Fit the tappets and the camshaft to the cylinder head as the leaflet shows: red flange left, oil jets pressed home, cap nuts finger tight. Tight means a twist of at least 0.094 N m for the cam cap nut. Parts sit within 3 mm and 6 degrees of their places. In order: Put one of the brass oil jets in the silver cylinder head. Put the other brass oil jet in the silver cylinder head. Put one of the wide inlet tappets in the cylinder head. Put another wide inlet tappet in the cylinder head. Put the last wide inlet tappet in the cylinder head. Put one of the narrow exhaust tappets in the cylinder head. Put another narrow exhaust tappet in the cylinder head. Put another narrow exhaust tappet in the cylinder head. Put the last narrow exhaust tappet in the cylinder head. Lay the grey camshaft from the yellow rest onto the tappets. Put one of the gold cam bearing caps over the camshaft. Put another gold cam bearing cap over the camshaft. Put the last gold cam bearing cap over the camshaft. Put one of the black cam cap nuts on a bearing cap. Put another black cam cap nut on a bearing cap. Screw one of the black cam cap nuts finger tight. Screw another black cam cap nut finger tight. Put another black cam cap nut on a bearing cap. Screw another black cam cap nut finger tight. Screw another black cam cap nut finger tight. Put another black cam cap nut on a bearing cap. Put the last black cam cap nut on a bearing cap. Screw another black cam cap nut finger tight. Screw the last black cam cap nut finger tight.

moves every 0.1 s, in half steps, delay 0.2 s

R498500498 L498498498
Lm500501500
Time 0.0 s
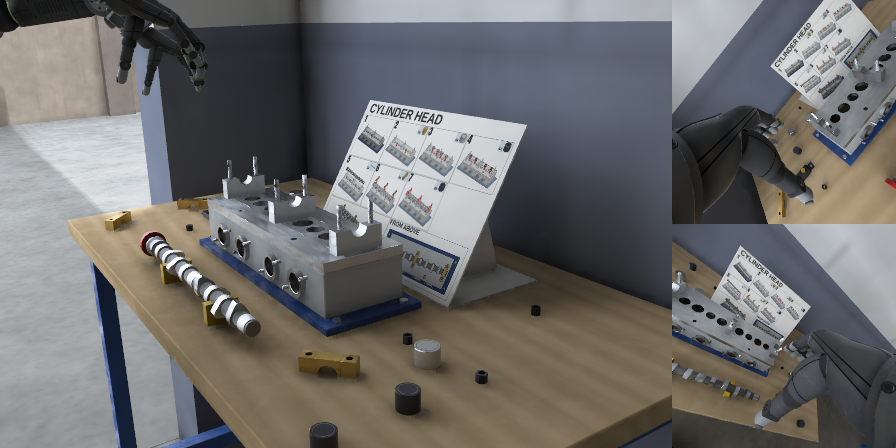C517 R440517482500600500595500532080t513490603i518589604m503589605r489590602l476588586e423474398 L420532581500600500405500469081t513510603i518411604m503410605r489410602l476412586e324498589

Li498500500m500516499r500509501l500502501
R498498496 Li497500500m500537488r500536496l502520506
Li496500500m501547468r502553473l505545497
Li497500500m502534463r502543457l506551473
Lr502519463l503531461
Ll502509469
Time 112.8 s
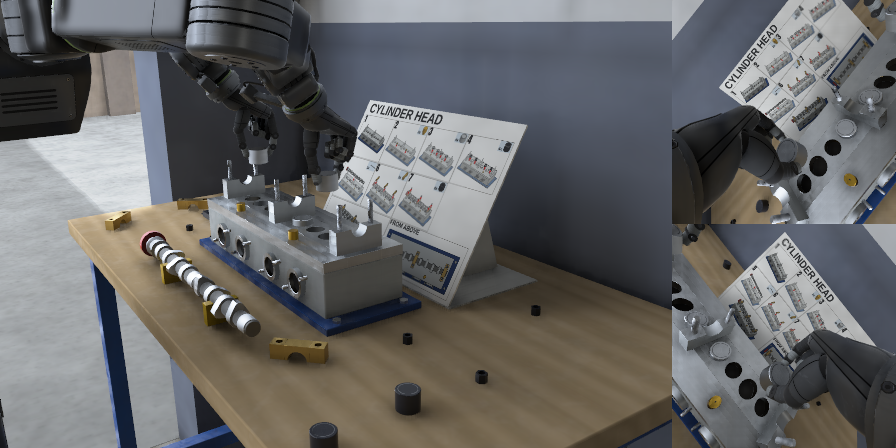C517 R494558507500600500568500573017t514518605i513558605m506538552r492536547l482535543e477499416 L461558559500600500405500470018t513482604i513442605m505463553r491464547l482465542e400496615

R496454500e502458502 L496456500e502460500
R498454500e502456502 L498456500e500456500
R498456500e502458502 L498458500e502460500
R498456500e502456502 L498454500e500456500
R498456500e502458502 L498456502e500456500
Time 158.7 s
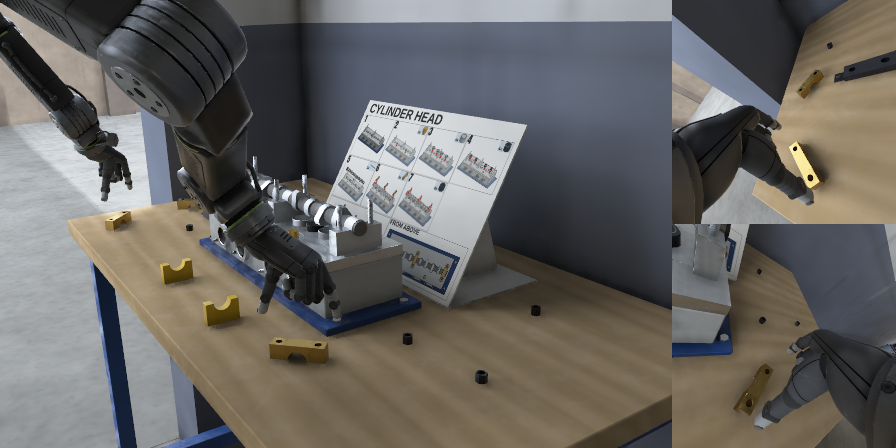C517 R484591454500600500597500478061t512489603i512589603m505537563r492534555l483533550e466506396 L375590612500600499476499403061t513511603i513411604m506464562r492466555l482467550e325485586

hold
hold
hold
hold
R498500498
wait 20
R498518500
R496538502500502500500
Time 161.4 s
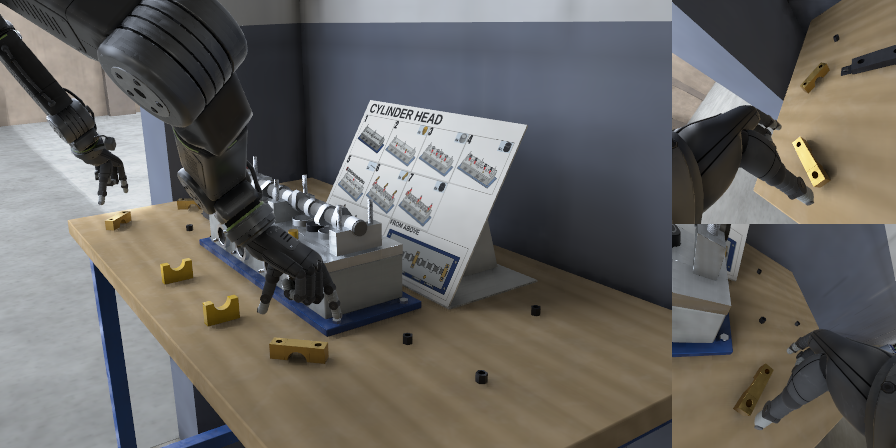C517 R484591454500600500597500478061t512489603i512589603m505537563r492534555l483533550e466506396 L374591613500600499477499403061t513511603i513411604m506464562r492466555l482467550e325486585

R496552502
R496554502
R498544500500502498500
R498532498
R498518498
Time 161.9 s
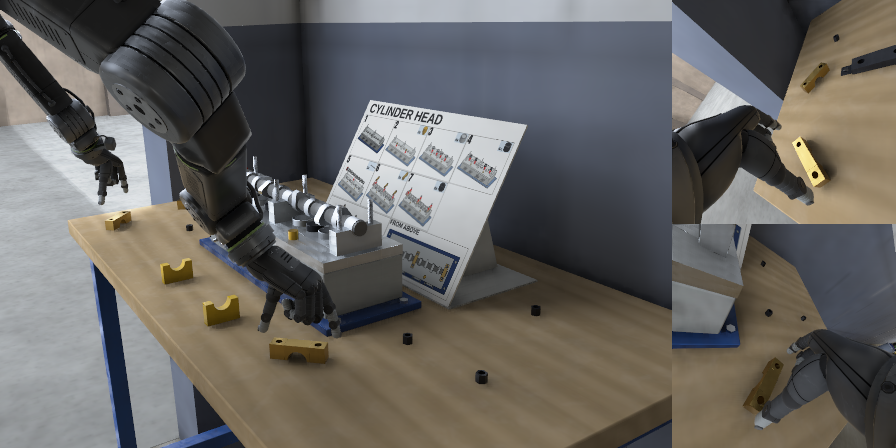C517 R484599455500600500597500477061t512489603i512589603m505537563r492534555l483533550e464511399 L374591613500600499477499403061t513511603i513411604m506464562r492466555l482467550e325486585

hold
hold
Rt500503501i500491502
Rt500505501i500489502
R500500498i500490501
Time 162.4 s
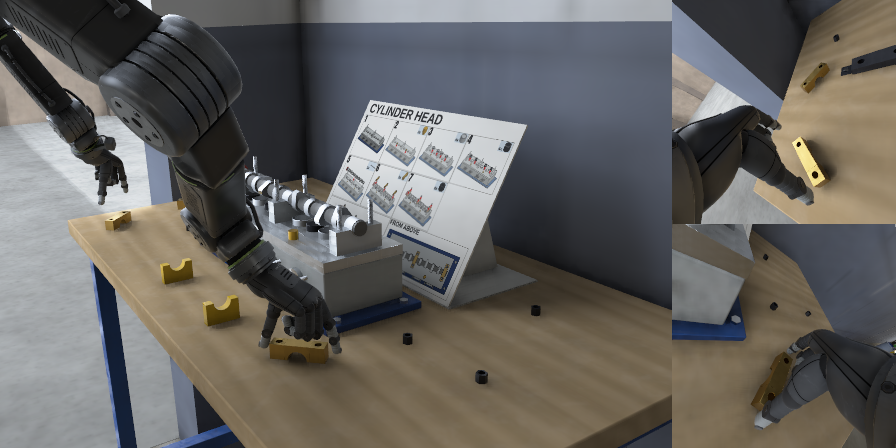C517 R484604455500600500597499476061t512489603i512589603m505537563r492534555l483533550e463513401 L373591613500600499477499403061t513511603i513411604m506464562r492466555l482467550e325486585

Rt500505500i500494500
Rt500508502i500494501
Rt501520503i501483501m500500497r500500498l500500498
Rt501530502i502472499
Rt501532501i502469498r500500497l500500498
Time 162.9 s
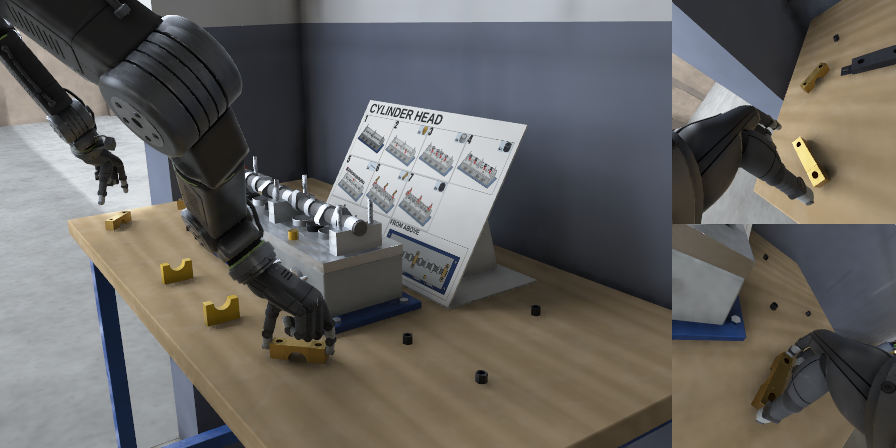C517 R484604455500600500597499476052t512493604i512579605m505537563r492534555l483533550e463513401 L374591613500600499477499403061t513511603i513411604m506464562r492466555l482467550e325486585

Rt501532500i503468497m500500497l500500498
Rt501531500i502468497r500500498
Rm500500497r500500498l500500498
Rm500500497r500500498
R498500498
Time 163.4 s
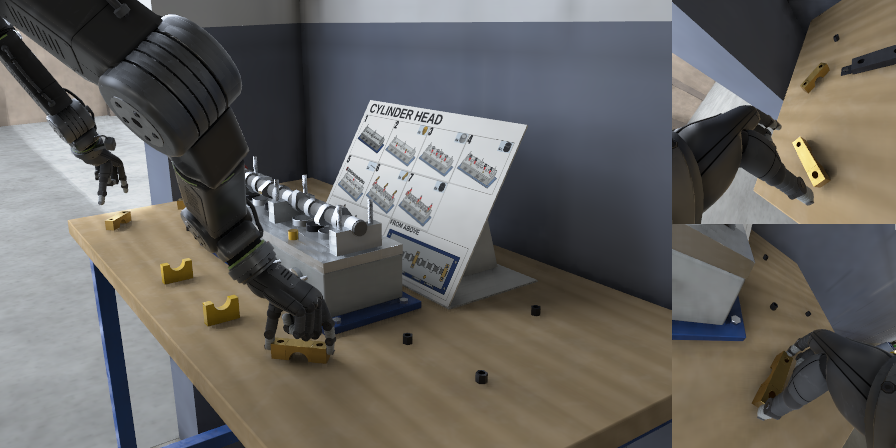C517 R484604455501600500597499476049t512496605i513579605m505537558r492534552l482533547e463513401 L373591613500600499477499403061t513511603i513411604m506464562r492466555l482467550e325486585

Rm501500498r500500498l500501498
R498496498m501500498r500500498
R502474498500498500500e510482495
R512446499500496500500e516466483
R530422507500488500500m500501499r500501499l500501499e520450476
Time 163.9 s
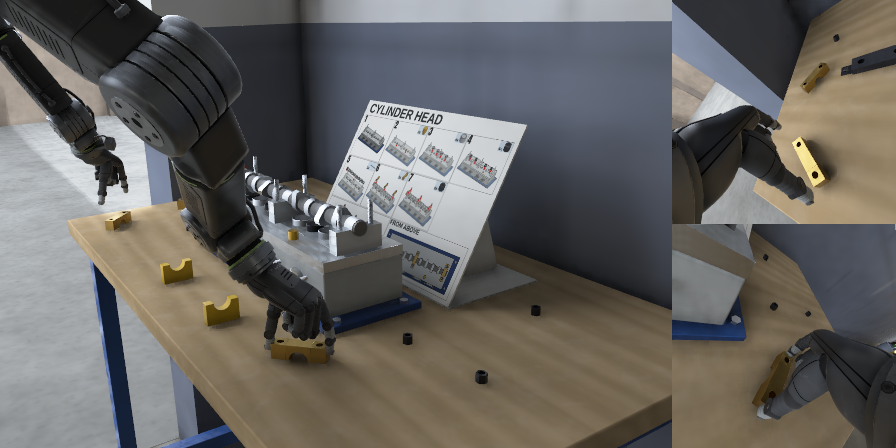C517 R484604455501600500597499476049t513497605i512579605m506537554r492534549l482534545e463513401 L374591613500600499477499403061t513511603i513411604m506464562r492466555l482467550e325486585

R549410516500478502500e520446476
R558408529500468502500e522442482
R559408541500464500500e523444492
R552410553502460500500t500530500r499501499l500500499
R543414560502458500500
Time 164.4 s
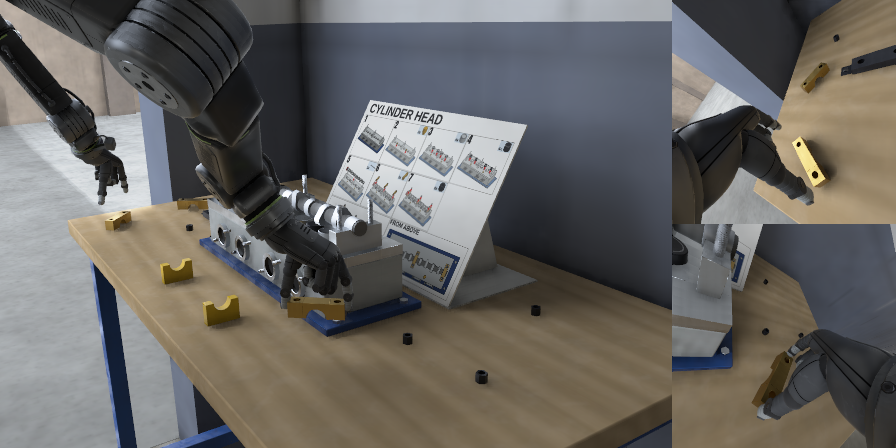C517 R492588458500600499599500488049t513497605i512579605m506538553r492535548l482535543e467503396 L373591613500600499477499403061t513511603i513411604m506464562r492466555l482467550e325486585

R534416565500458500500
R526420569500458500500
R520424574500458500500
R516430574502458500500
R511438575502460500500e519470536
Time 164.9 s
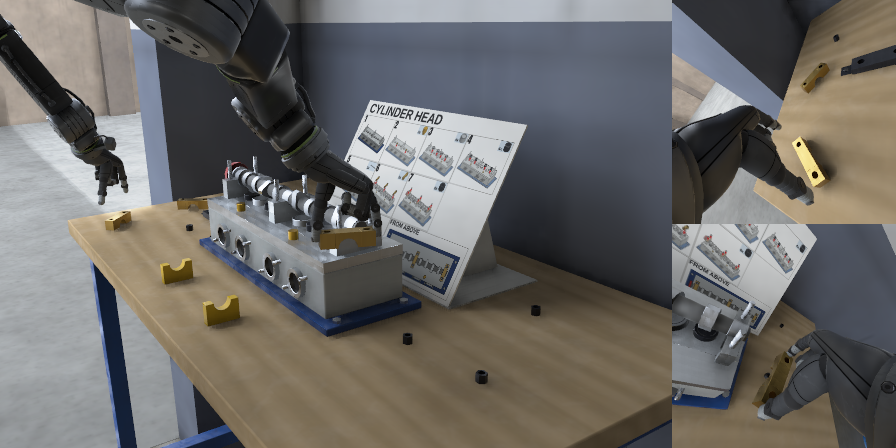C517 R501568472500600499598500521049t512497605i512579605m506538553r491535547l481535543e472493398 L374591613500600499477499403061t513511603i513411604m506464562r492466555l482467550e325486585

R508452571502462500500e519472540
R503476556500470500500e513488535
R501498538500480500500e507500529
R498506518502490500500
hold
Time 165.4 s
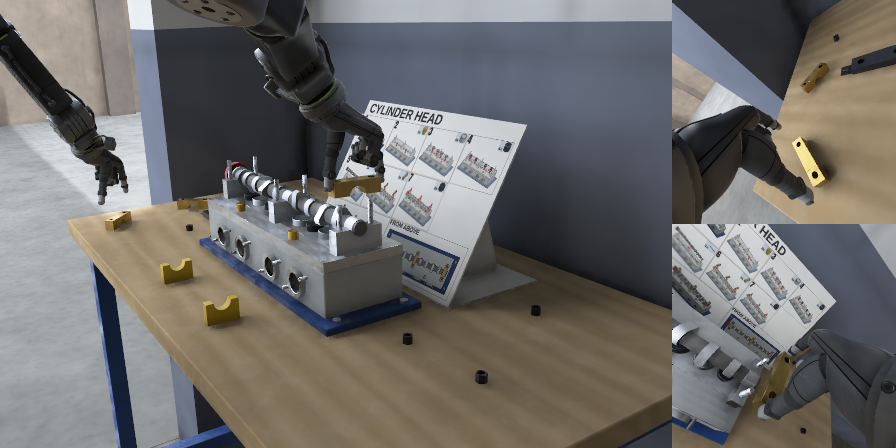C517 R504556489500600499587500549049t512497605i512579605m506538553r491535547l481535543e476487405 L374591613500600499477499403061t513511603i513411604m506464562r492466555l482467550e325486585

R498500498
hold
hold
R500508498 L500518500
R500514500 L502538502502500500500
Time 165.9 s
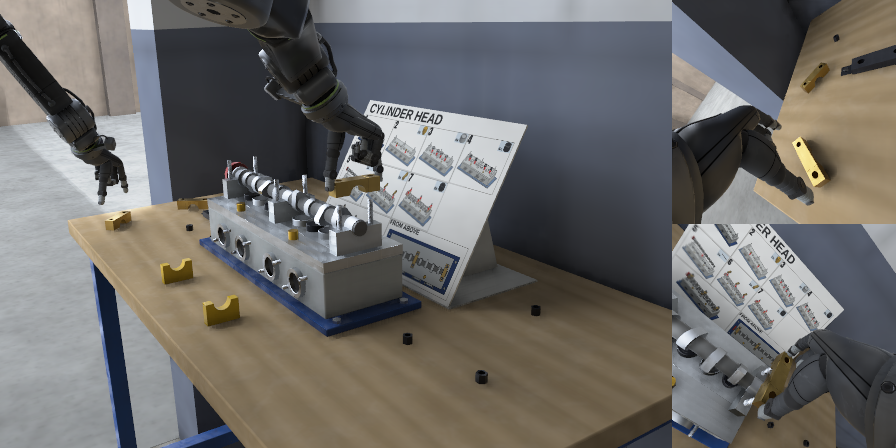C517 R504557491500600500585500553049t512497605i512579605m506538553r491535547l481535543e476488407 L373591613500600499477499403061t513511603i513411604m506464562r492466555l482467550e325486585

R498518498500500498500 L504552502
R498514498 L504552502
R498512498 L502542500
R498510498 L498530498e528520500
L498516498
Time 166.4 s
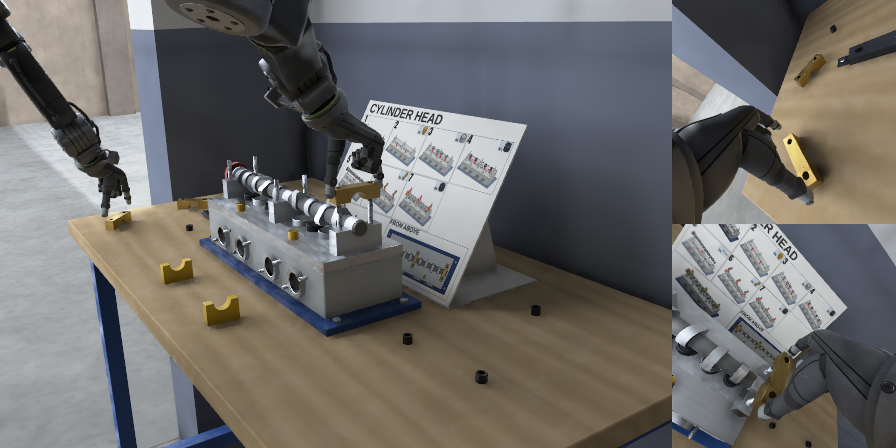C517 R504560491500600500585500553049t512497605i512579605m506538553r491535547l481535543e476489408 L374600614500600500477500403061t513511603i513411604m506464562r492466555l482467550e330491586

hold
hold
Lt500493501i500503501
Lt500491501i500505501
L498500498t500492501i500504501
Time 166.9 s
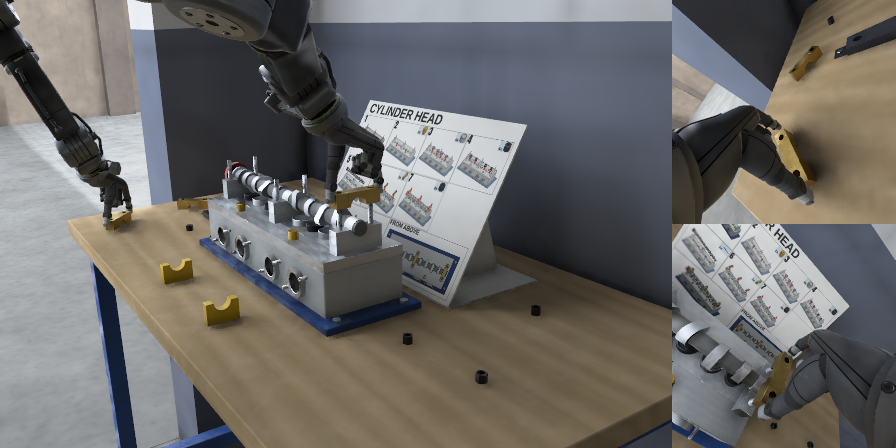C517 R504562491501600500585499553049t512496605i512579605m506538553r491535547l481535543e476490408 L374604614500600500477500403061t513511603i513411604m506464562r492466555l482467550e334494586

Lt500494500i500505500
Lt500494501i500507502
Lt500483501i500518502m500500498r500500498l500500498
Lt501472500i501529502m500500497
Lt501468498i501532500r500500498l501500498
Lt502467498i502531499m500500497r500500498l501499498
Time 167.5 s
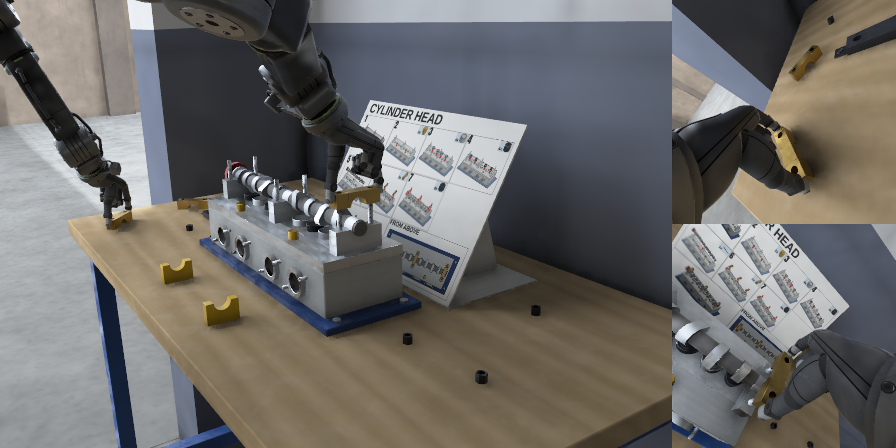C517 R504562491501600500585499553049t512496605i512579605m506538553r491535547l481535543e476490408 L374604614500600500477500403048t513502604i513418606m506464561r492466554l482467549e334494586

Rt499529500i503467497r500501500 Lm500500497r500500498
Lr500500498l500500498
Lm500500497r500500498l500500498
hold
Rt502529500 Lt501467498m500500497r500500498l500500498
R498502498 L500496496
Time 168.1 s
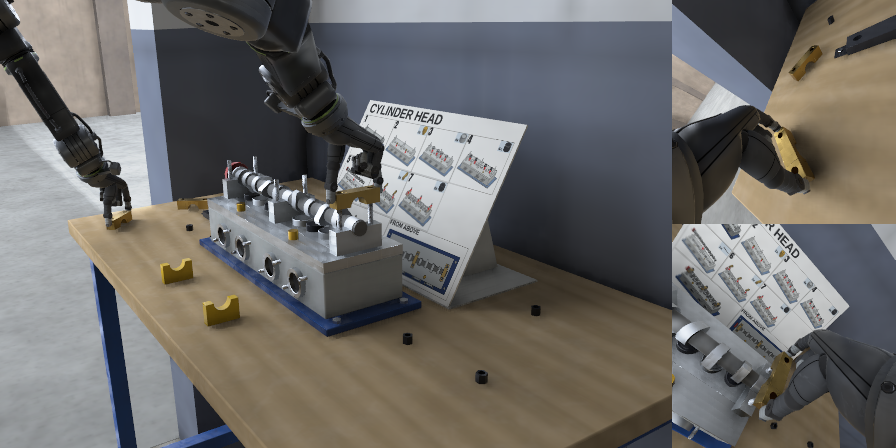C517 R504562491501600500585499553049t510496605i512579605m506538553r491536547l481535542e476490408 L374604614500600500478500403048t513502604i513419606m506464556r492466551l482466546e334494586

R498514498 L501476492m500499498r500499498l500499498
R498528498 L505454484
R500534496 L519438464500506500500
R498532496500500500500t503530501 L535434441500512500500
R498526498 L553438422500516500500m500499500r500499499
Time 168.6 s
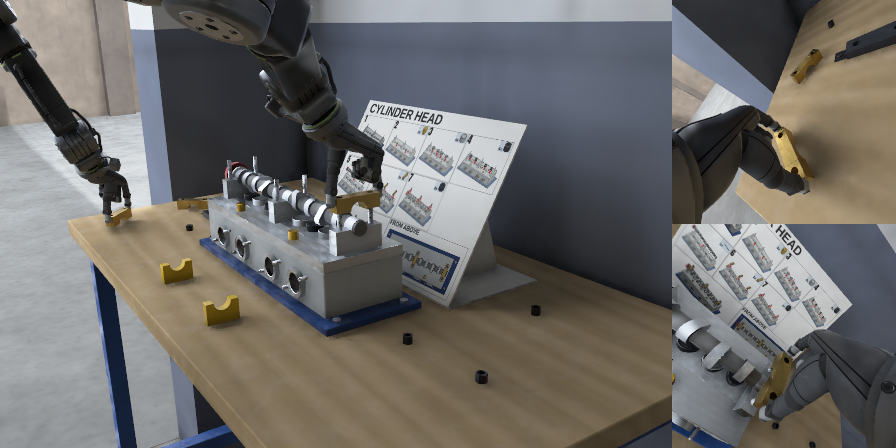C517 R504564491500600500585500553049t510496604i512579605m506538553r491536547l481535542e475492408 L375600613500600500478500403048t513502604i513419606m506463553r492465548l482465543e331492586

R500520498 L566442416500518500500
L574450412500520500500e524496506
Rt502523501i502475499 L580452415500520500500e535498509
R498500498t500508501i500492501 L582456417500520500500e545506508
Rt500499500i500501500 L584458419498520500500e553504509
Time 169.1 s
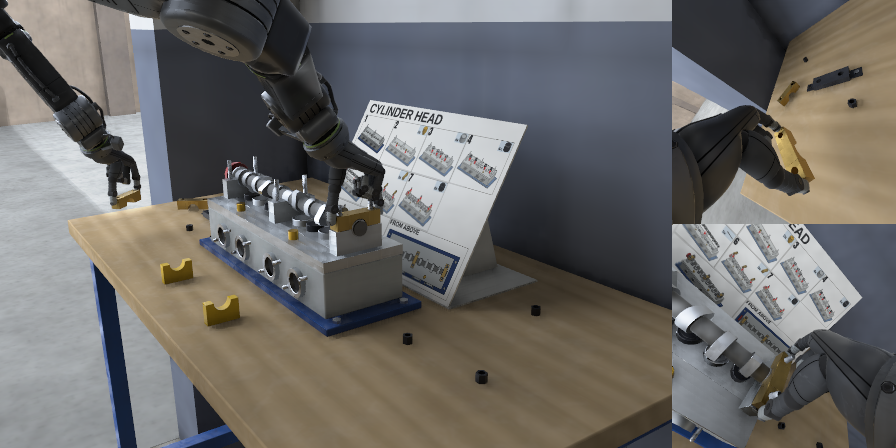C517 R504570491500600500585500553050t512496605i512578605m506538553r491536547l481535542e475495410 L386587597500600501466500406049t512502604i513419606m506462553r492464547l482465543e329487586

R498498498i500501500 L587458421498520500500
Rt500499500i500501500 L589458424500520500500
Rt500499500i500502500 L591458426500520500500
Rt500497499i500506499m500500501r500499501l500500501 L591458426500520498500t503467498
Rt500496499i500507499m500499504r500500503 L593458428500520498500e587502496
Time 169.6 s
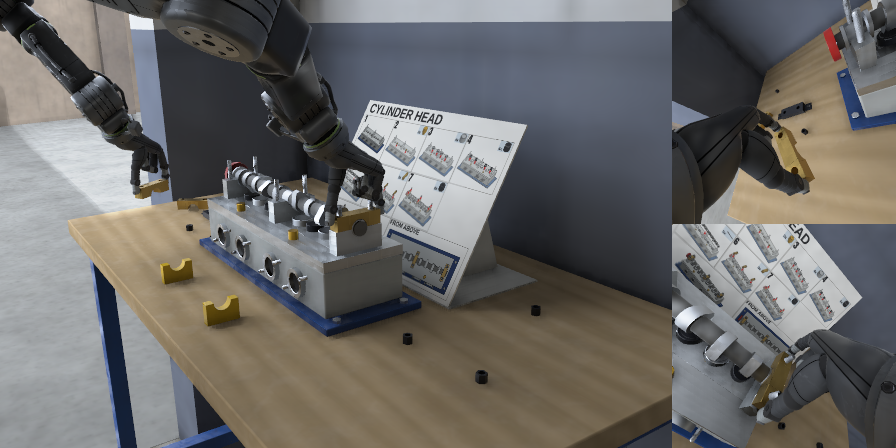C517 R504570491500600500585500553054t512493604i512581605m506538553r491536547l481535542e475495410 L406577579499600500452500412049t512502604i513419606m506462553r492464547l482465543e342488588

R498494498t501498499m500500505r500499503l501498504 L593460430500520500500e591498492
R498474498t501499500m499500505r500498504l501498505 L594460432500522500500e596494486
R498452496t501507501i500493501m499499506r500498506l501498506 L596462432498522500500e592496482
R499448488500494500500t500513501i500489501 L596462432498522500500e590494478
R500458476500486500500t500515501i500489501 L596462434500520498500e591496470
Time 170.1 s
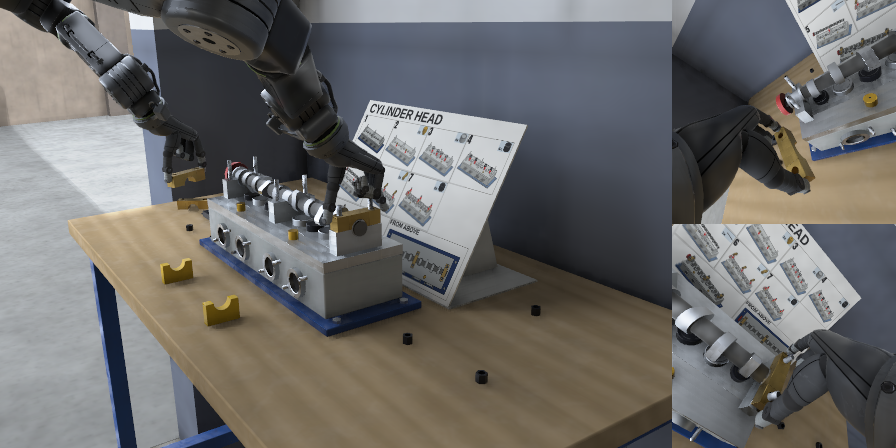C517 R504568491500600500585500553061t512490603i512589604m506538558r491535551l482533546e475494409 L428568563500600501439500421049t513502604i513419606m506462553r492464547l482465543e361489587

R504480452500474500500t500512500i500488500 L596464434500520498500e589492466
R506500434500466500500t500513500i500487500 L600464435500520498500e588490462
R509518424500460500500t500514500i500488500 L600468437500520500500e584490457
R509528420500456500500t500504500i500495500 L602470437500520500500e580490453
R509534420500454502500t501506499i501493499m500500499r500500499l500500499 L602476441500522498500e577496447
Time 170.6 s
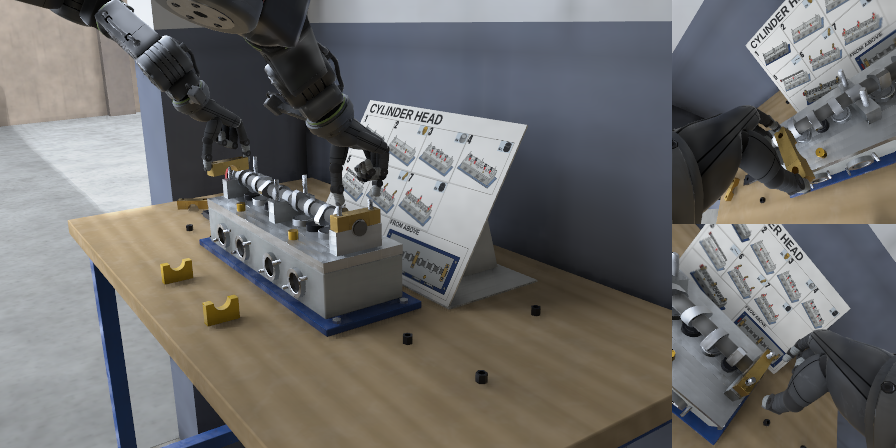C517 R505561484501600500577499564032t512508604i512570605m505536562r491533555l482533550e474488400 L451561549500600501426500432049t513502604i513419606m506462553r492464547l482465543e382487580

R507536420500456502500t500498500i500498500m501500500r500500501l500501500 L597482444498520498500e571500444
R507534426500460500500t500503500i500496500l500501500 L576494457498516498500e554502453
R504534432500462500500t500503500i500496500m500500501r500500501l501500500e499478490 L553504471498512498500
R506532434498464500500t501516497i502485497m500500498r500500498l500500498e497498492 L529508485
R508534436498464498500t500501500i499500500m499500500r500500499l500499500e482528476
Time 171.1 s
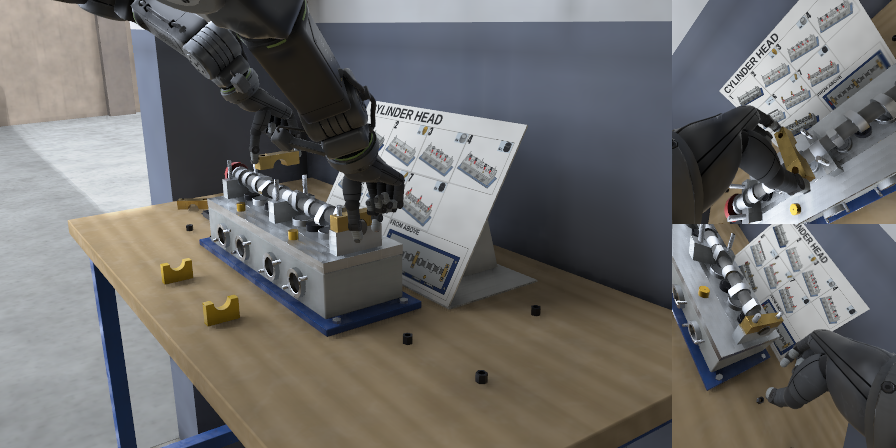C517 R507569466500600500550500586020t513516604i513562605m506536562r491533556l482533550e471483390 L473556535499600500417499444049t513502604i513419606m506462553r492464547l482465543e399486569

R506536434500462498500t500498501i499504501m500500501l500500501
R504538428502458500500r500500501 L496500500
R504540430502458500500
R503540442502464500500
R502536460502474500500
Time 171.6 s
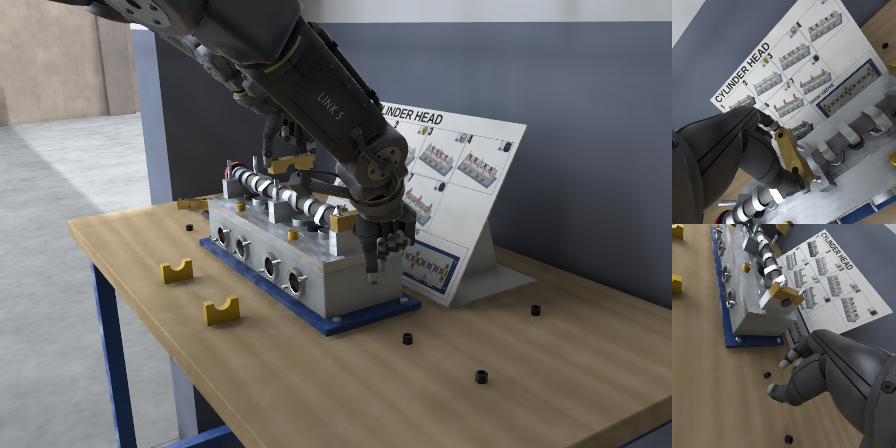C517 R510578450500600499523501597015t513520605i513559605m505536562r491533555l482533550e467488384 L478557533500600500415500447049t513502604i513419606m506462553r492464547l482465543e401487566

R500522480
R497510492
R496500500498498498500
R496498500
hold
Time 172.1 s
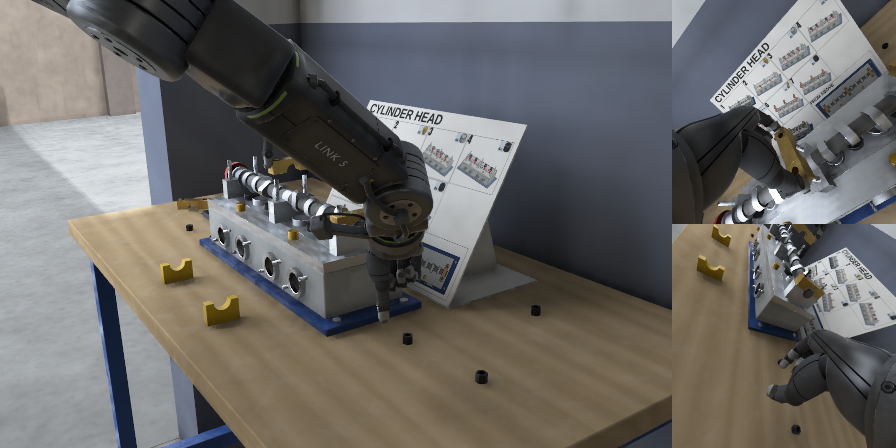C517 R511585442500600501505499600016t513519605i513560605m505536563r492533556l482533550e464495384 L478558533500600500415500447049t513502604i513419606m506462553r492464547l482465543e401487566

hold
hold
L498498502
R496498504 L496498504
hold
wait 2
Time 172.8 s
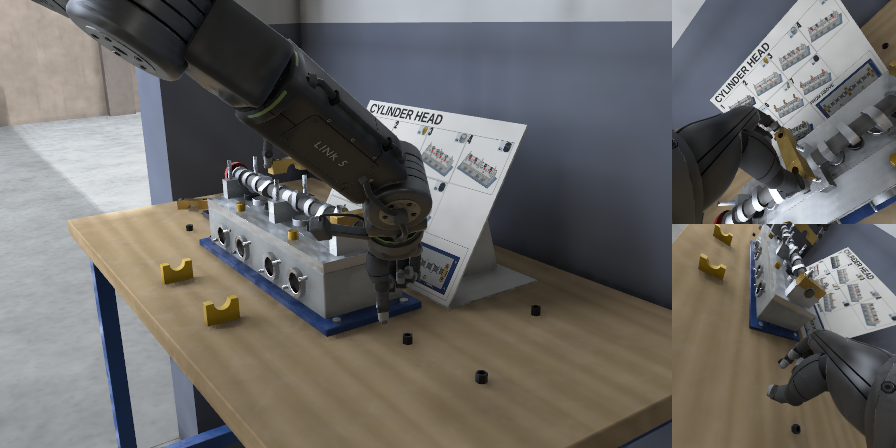C517 R511585442500600500505500600016t513519605i513560605m505536563r492533556l482533550e465495384 L478557533500600500415500447049t513502604i513419606m506462553r492464547l482465543e401487566

L498506502502500500500
L498514502
L496516502
L496512502
L496510502
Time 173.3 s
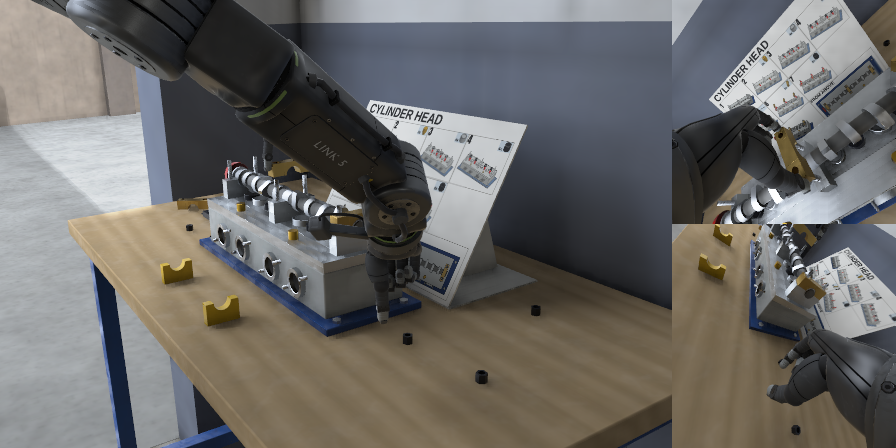C517 R511585442500600500505500600016t513519605i513560605m505536563r492533556l482533550e465495384 L478559533500600501415500447049t513502604i513419606m506462553r492464547l482465543e401488566

L496510502
hold
hold
hold
hold
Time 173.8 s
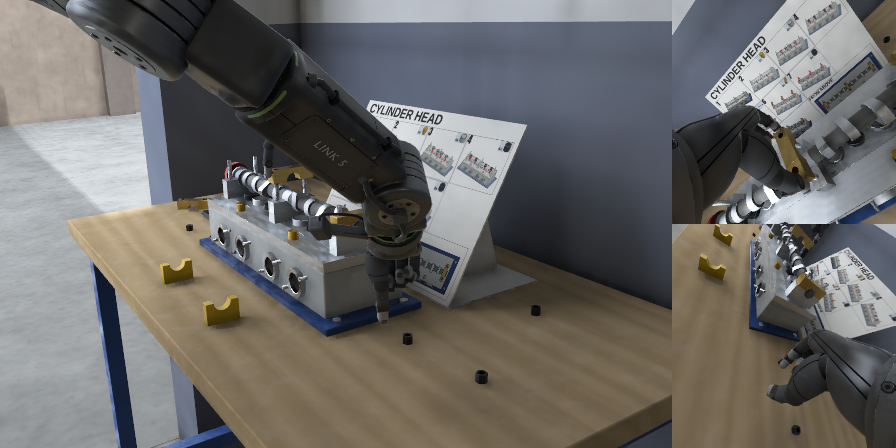C517 R511585442500600500505500600016t513519605i513560605m505536563r492533556l482533550e465495384 L477562534500600501415500447049t513502604i513419606m506462553r492464547l482465543e401490565

R496474500 L496514502t502462496i501534498
R496452500 L498530502t502460496i501535498
R498440500 L496536500t502460495
R498446500 L496532500i503535498
R498464502 L496526502
L498520502
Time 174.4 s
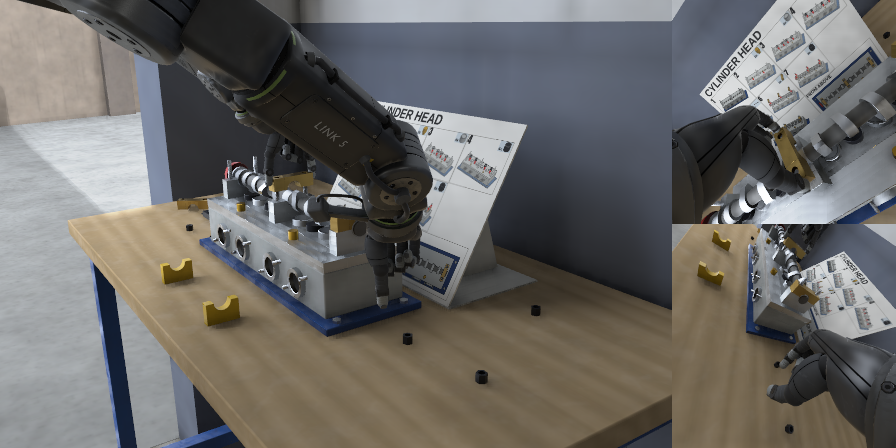C517 R511579442501600500505500600016t513519605i513560605m505536563r492533556l482533550e464492382 L478566534500600501415500447049t513502605i511419605m506462553r492464547l482465543e401493564

hold
Lt501470498i502527500
Lt500490501i500509501
L498500502t500501500i500499500
L498498502t500501500i500499500
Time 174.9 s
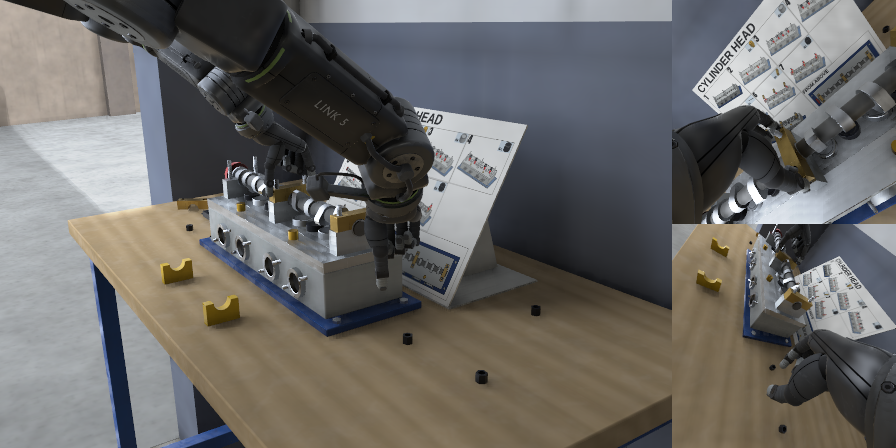C517 R511574442500600500505500600016t513519605i513560605m505536563r492533556l482533550e464489380 L477570534500600501415500447050t513502604i512418605m506462553r492464547l482465543e401495563

Lt500501500i500499500e502496498
Lt500501500i500499500
Lt500505500i500495499m500500501r500501501l500500501
Lt500506499m500501504r500501504l501502502
L496494500t500504499m500500505r500501503l500502504
L496474500t500501500m500500505r500501506l500501503
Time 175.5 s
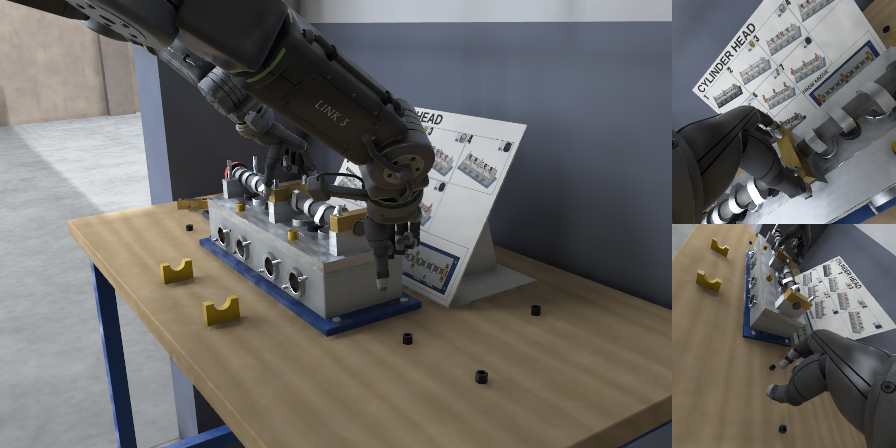C517 R511575442500600500505500600016t513519605i513560605m505536563r492533556l482533550e464489380 L477570534500600501415500447058t513508604i512413604m506462553r492465548l482465543e401495563

L496452504500502500500m500500505
L485446515500504500500l500500501e488462527
L471454530500506500500m500501503r500500502l500500501
L447470555500510500500t500501500l500500501
L429480578500514500500l500500501
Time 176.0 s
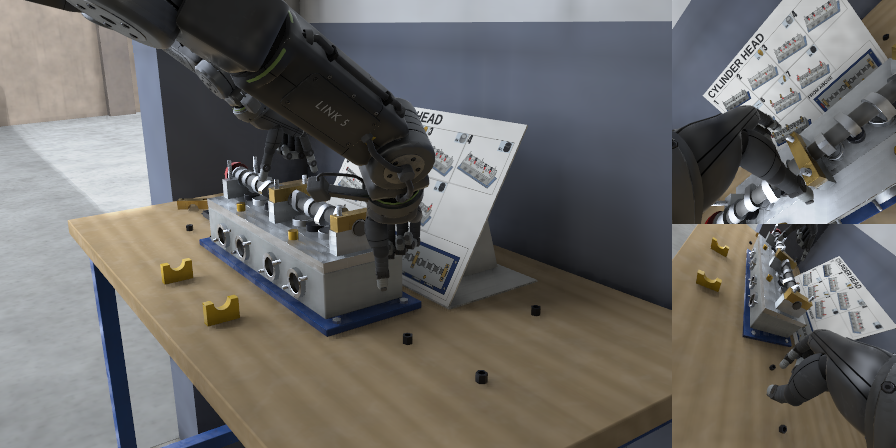C517 R511575442500600500505500600016t513519605i513560605m505536563r492533556l482533550e464489380 L476562535500600501415500448061t513510603i512411604m506463561r492466554l482467547e400491566

L415488593500516500500l501500502e407470572
L411492598498516500500
L411496598500516502500
L411500596500516502500l500500501
L413502597500516502500e392476539
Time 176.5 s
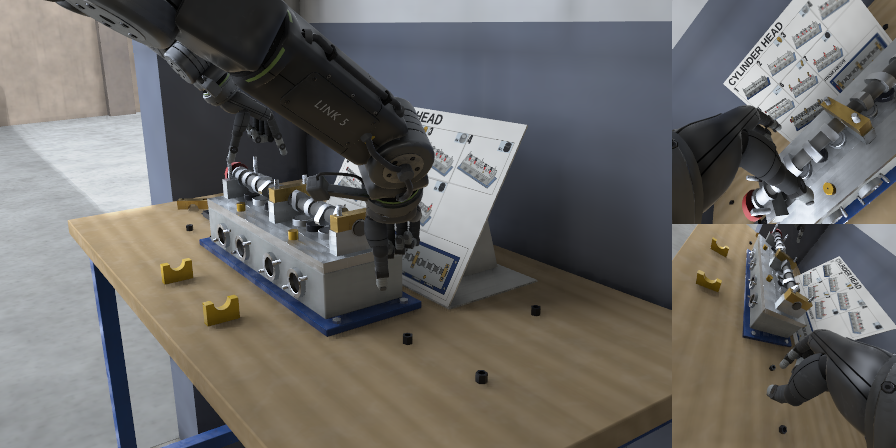C517 R511574442500600500505500600016t513519605i513560605m505536563r492533556l482533550e464489380 L460559554501600501409501458061t513511603i512411604m506463562r492466556l482467549e383484580

L413502597500518500500e397474529
L411504596500518500500e398476521
L411504596500516500500e404476514
L411504596500516502500e409474508
Re504496504 L413504597500516502500e414484500
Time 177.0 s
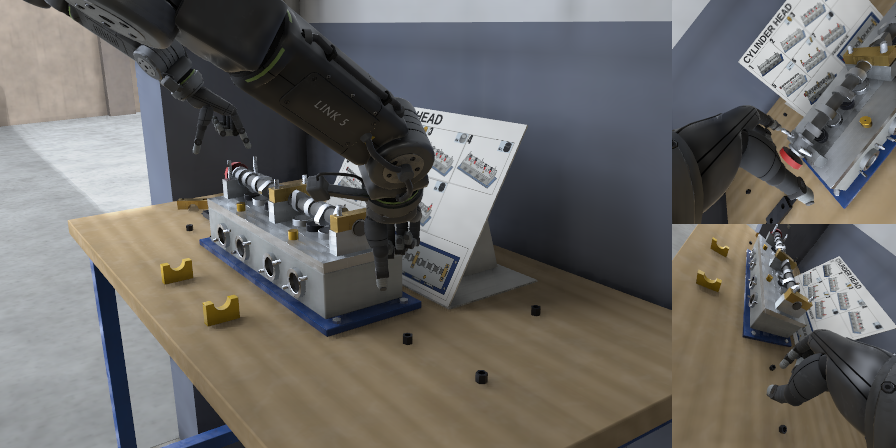C517 R511574442500600500505500600016t513519605i513560605m505536563r492533556l482533550e464489380 L440559576500600501404501471061t513511603i512411604m506463562r492466556l482467550e358479589

L413506597500516500500e420494497
L413506597500516500500e422502491
L413508597500516500500e433508490
L413508597500516500500e445508489
L415510595500518500500
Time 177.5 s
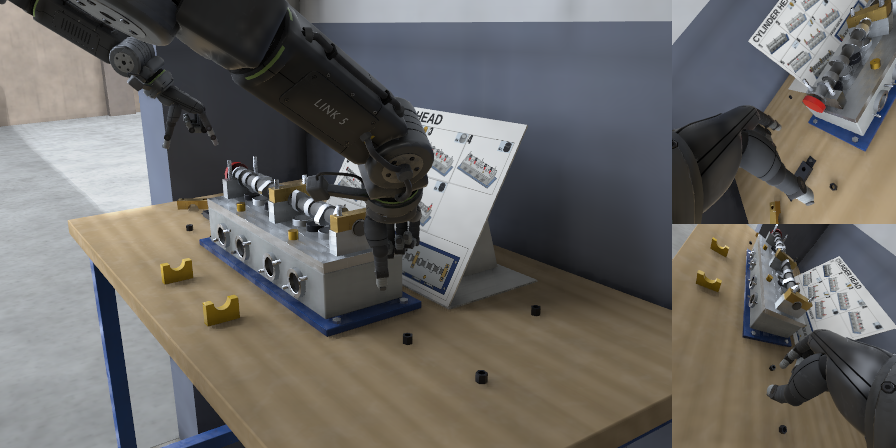C517 R511574442500600500505500600016t513519605i513560605m505536563r492533556l482533550e464489380 L421561598500600500401500483061t513511603i512411604m506463562r492466556l482467550e337476589

L418512591500518500500
R498498498 L433518574500514500500
L451522552500510498500
L473516528
hold
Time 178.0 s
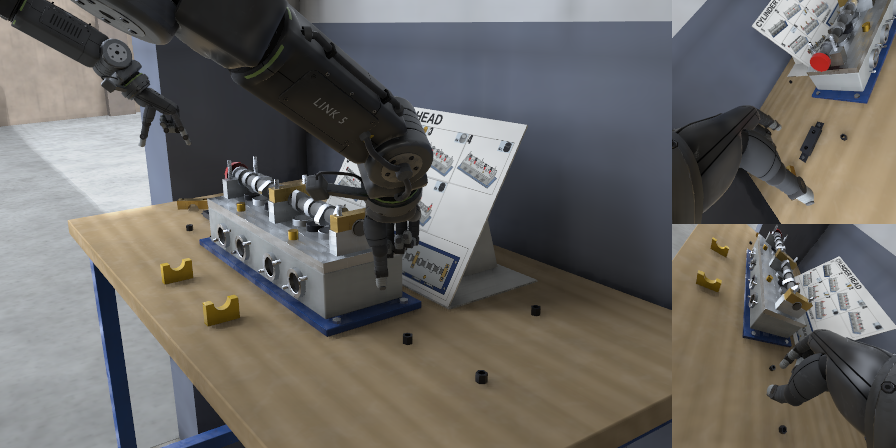C517 R510574442500600500505500600016t513519605i513560605m505536563r492533556l482533550e464489381 L403564618500600500400500495061t513511603i512411604m506463562r492466556l482467550e327479587

L498500500502502500500
hold
L498498498
hold
hold
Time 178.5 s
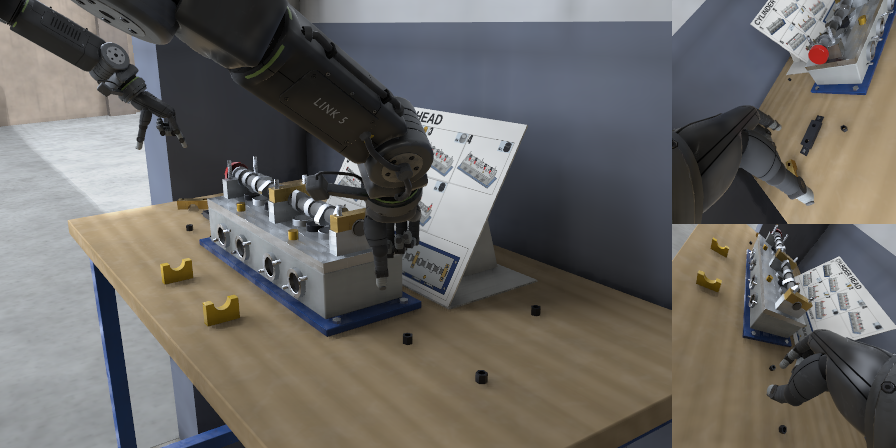C517 R510574442500600500505500600016t513519605i513560605m505536563r492533556l482533550e464489380 L401566621500600501400500497061t513511603i512411604m506463562r492466556l482467550e327481587

hold
L498500496
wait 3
B501501500
B508505500
B520513500
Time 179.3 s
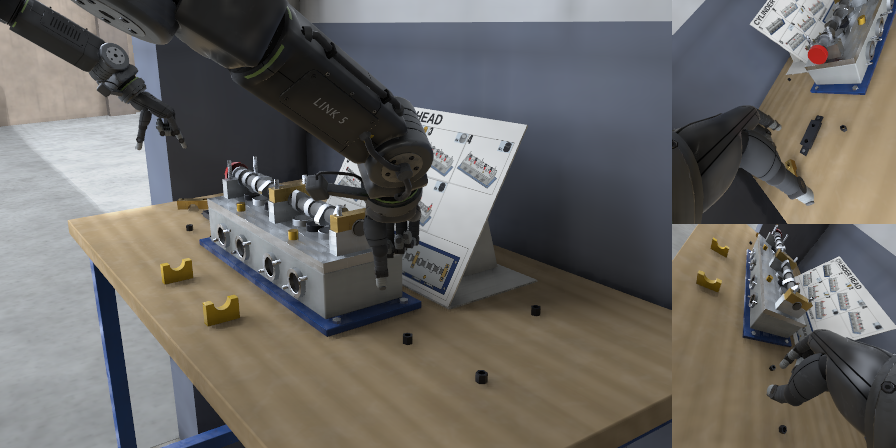C517 R510574442500600500505500600016t513519605i513560605m505536563r492533556l482533550e464489380 L401566620500600501400500497061t513511603i512411604m506463562r492466556l482467550e327481587

R502500504 B531521501
B537525501
B536524500
B528518500
B515509500
